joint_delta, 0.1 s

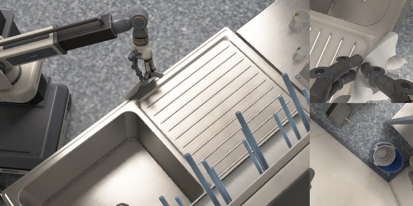R joints -18 109 225 0 -109 -72, 629 24 1023, 0 0 -100, 0 100 0, 126, tips 0 -75 146, 12 74 147, -12 74 147. L joints 102 105 191 34 -104 -31, 59 769 1006, 53 8 -84, -38 -87 -32, 1, tips 0 8 146, 12 -6 148, -12 -14 146. Torso joints 548. Camera 808 888 2418, -41 -4 -91, -9 100 0

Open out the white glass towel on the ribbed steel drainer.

L486479512499524507499t500490496i500511496m500503499
